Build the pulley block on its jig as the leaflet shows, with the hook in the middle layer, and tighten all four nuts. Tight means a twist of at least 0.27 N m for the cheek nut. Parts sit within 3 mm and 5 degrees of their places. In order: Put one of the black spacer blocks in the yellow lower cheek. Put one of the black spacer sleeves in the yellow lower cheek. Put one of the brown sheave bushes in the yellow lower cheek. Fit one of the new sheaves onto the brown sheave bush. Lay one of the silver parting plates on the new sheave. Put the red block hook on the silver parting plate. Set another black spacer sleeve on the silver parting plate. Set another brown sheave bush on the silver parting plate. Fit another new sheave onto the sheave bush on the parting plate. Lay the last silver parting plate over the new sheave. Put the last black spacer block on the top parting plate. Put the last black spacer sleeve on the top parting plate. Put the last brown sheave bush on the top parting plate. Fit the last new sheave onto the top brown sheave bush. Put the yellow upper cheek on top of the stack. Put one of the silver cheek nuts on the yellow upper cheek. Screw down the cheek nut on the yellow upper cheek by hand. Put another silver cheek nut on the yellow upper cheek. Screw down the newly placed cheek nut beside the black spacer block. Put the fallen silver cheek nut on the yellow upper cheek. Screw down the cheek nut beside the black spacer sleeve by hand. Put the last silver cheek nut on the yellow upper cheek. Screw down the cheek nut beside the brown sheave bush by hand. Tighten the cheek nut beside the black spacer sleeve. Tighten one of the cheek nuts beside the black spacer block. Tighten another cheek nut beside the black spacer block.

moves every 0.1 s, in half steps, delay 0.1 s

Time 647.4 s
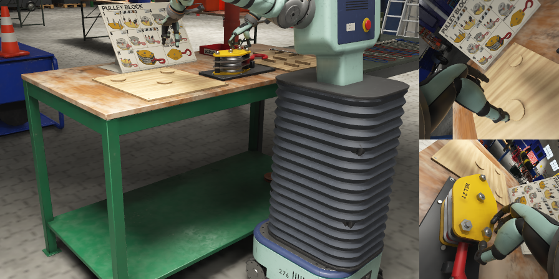C521 R532581722499600502403500477025t513513591i513566592m505536562e621544760 L464566661502600498564497423048t513502605i512419606m505463562e495507572

R504472499
R504454499500504500500
R510434500500514502500
R523418499500524502500
R541418501500532500500
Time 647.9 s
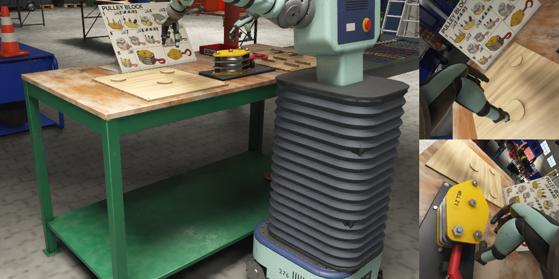C521 R533571723499600502402499482025t513513591i513566592m505536562e621537761 L464566661502600498564497423048t513502605i512419606m505463562e495507572

R556430505500536498500
R570450506500536500500
R582472509498536500500
R590486511499536498500
R594494512500536498500
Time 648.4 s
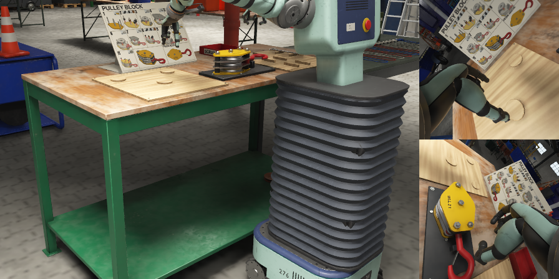C521 R549556724499600502401499515025t513513591i513566592m505536562e632520764 L464566661502600498564497423048t513502605i512419606m505463562e495507572

R588498510500530498500
R576500508499520498500
R552500506499512498500
R524498504
hold
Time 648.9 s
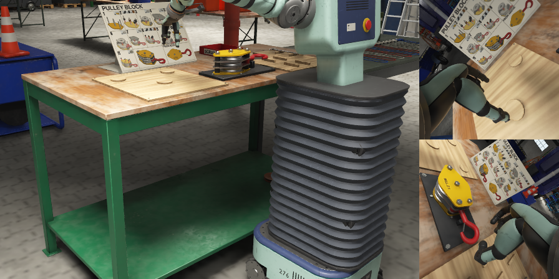C521 R571555726499600501408499539025t513513591i513566592m505536562e650513764 L464566661501600498564497423048t513502605i512419606m505463562e494508572

hold
hold
R502498499
hold
hold
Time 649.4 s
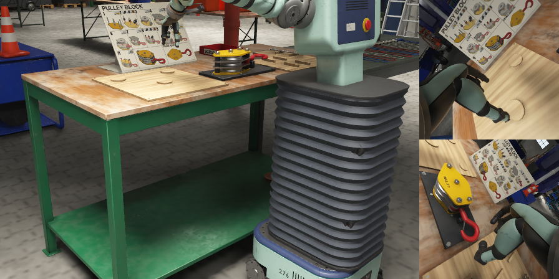C521 R570555726500600501408500538025t513513591i513566592m505536562e650513764 L464566661502600498564497423048t513502605i512419606m505463562e494508572

hold
hold
hold
hold
hold
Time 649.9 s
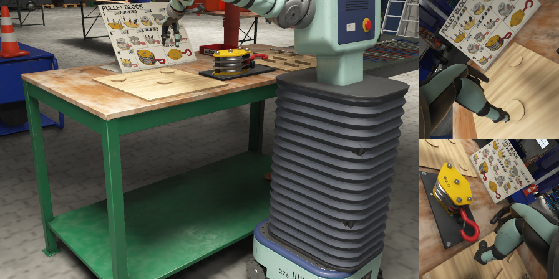C521 R570555726500600501408500538025t513513591i513566592m505536562e650513764 L464566661501600498564497423048t513502605i512419606m505463562e494508572

done
